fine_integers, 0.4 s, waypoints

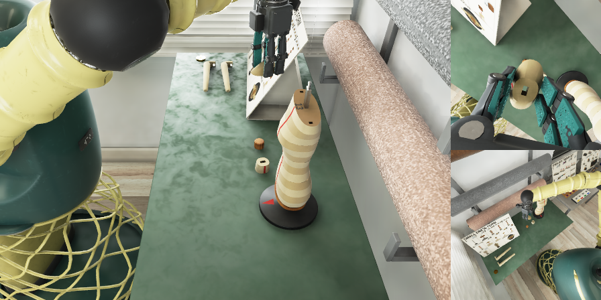R 602 204 262, 0 1 -100, 62 -79 0, 43. Base. Camera 678 -607 698, -16 73 -66, 98 22 1
60243,20437,26174,-29647,-10197,-96,4255,0,0,0

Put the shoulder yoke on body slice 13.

61882,14705,36943,-26605,-16743,-27,3677,0,6,0
